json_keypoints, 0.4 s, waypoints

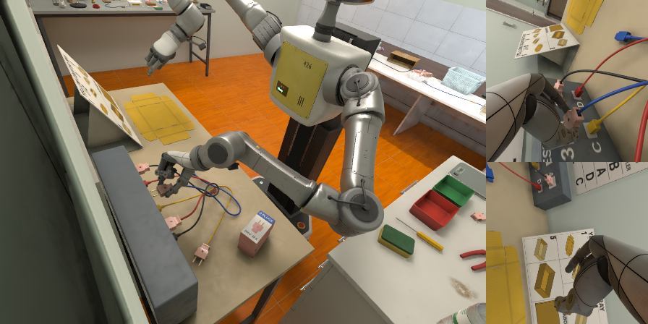R 517 -359 253, 31 -46 -83, 82 57 -1, 30, tips 13 19 134, 16 83 135, 7 47 80, -11 43 71. L 682 111 135, 58 4 -82, -11 99 -2, 16, tips 15 -29 134, 18 -72 135, 7 -49 67, -12 -47 60. Base. Camera 834 571 686, -50 -54 -67, -81 57 14
{"right": {"points": [479.5, -303.8, 353.1, 496.2, -373.3, 253.6, 537.0, -345.1, 253.1], "thumb": [13.4, 19.0, 133.9], "index": [16.3, 82.7, 135.3], "middle": [7.2, 46.7, 79.7], "ring": [-11.1, 43.3, 70.9]}, "left": {"points": [612.5, 106.0, 233.1, 679.7, 128.9, 134.7, 683.5, 93.6, 135.5], "thumb": [15.1, -29.2, 133.8], "index": [17.6, -72.5, 135.1], "middle": [7.3, -49.3, 67.1], "ring": [-11.6, -47.0, 60.2]}, "base": [0.0, 0.0, 0.000]}

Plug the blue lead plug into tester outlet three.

{"right": {"points": [479.8, -303.8, 353.1, 496.5, -373.3, 253.5, 537.3, -345.1, 253.1], "thumb": [13.5, 19.0, 133.9], "index": [16.2, 82.5, 135.3], "middle": [7.2, 46.7, 79.8], "ring": [-11.1, 43.8, 70.5]}, "left": {"points": [629.1, 105.5, 236.9, 689.9, 120.4, 134.0, 692.2, 100.2, 134.4], "thumb": [16.1, -49.2, 127.8], "index": [19.7, -53.6, 129.2], "middle": [7.3, -49.3, 66.4], "ring": [-11.5, -47.0, 60.3]}}
